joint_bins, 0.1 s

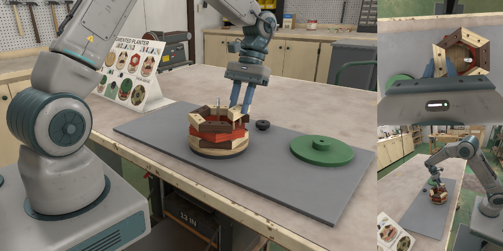R joints -11 35 -21 93 5 77 -21, 517 -54 143, -39 -6 -92, -16 99 1, 27. Torso joints 600. Base. Camera -54 -531 426, 58 70 -41, 76 -65 -4

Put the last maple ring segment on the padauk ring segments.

128 128 128 128 128 128 128 41 128 128 128 128
